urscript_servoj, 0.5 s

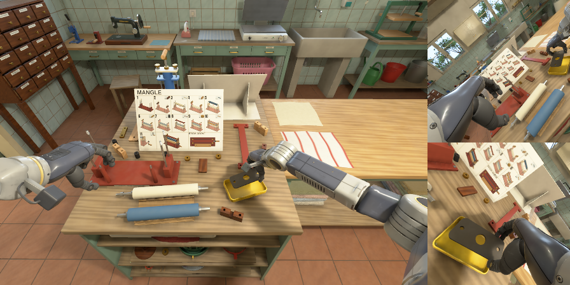R joints 39 65 -94 74 45 -49 29, 612 -167 94, 2 -9 -100, 95 30 -1, 52, tips 15 9 124, 24 76 126, 6 77 125, -10 43 56, -22 41 51. L joints 82 47 -52 129 64 -87 2, 420 278 330, 28 -8 -96, -92 28 -29, 46, tips 15 -16 124, 24 -77 126, 6 -77 125, -10 -40 66, -21 -39 59. Torso joints 671. Base. Head 0 43. Camera 117 1 718, 73 0 -68, 0 -100 0
servoj([0.6743, 1.1377, -1.6321, 1.2969, 0.7834, -0.8553, 0.5007]) # right
rq_move(117) # right
set_thumb([0.015, 0.009, 0.124]) # right
set_index([0.024, 0.076, 0.126]) # right
set_middle([0.006, 0.077, 0.125]) # right
set_ring([-0.010, 0.043, 0.056]) # right
set_little([-0.022, 0.041, 0.051]) # right
servoj([1.4270, 0.8216, -0.9105, 2.2478, 1.1129, -1.5179, 0.0376]) # left
rq_move(132) # left
set_thumb([0.015, -0.016, 0.124]) # left
set_index([0.024, -0.077, 0.126]) # left
set_middle([0.006, -0.077, 0.125]) # left
set_ring([-0.010, -0.040, 0.066]) # left
set_little([-0.021, -0.039, 0.059]) # left
set_torso([0.671])
set_base([0.000, 0.000, 0.0000])
set_head([0.0010, 0.7496])

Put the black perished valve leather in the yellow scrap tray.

servoj([0.6762, 1.1021, -1.6414, 1.2690, 0.7518, -0.8171, 0.4988]) # right
rq_move(157) # right
set_thumb([0.018, 0.041, 0.118]) # right
set_index([0.022, 0.059, 0.122]) # right
set_middle([0.006, 0.062, 0.121]) # right
set_little([-0.021, 0.041, 0.052]) # right
set_ring([-0.010, -0.040, 0.065]) # left
set_little([-0.021, -0.040, 0.059]) # left
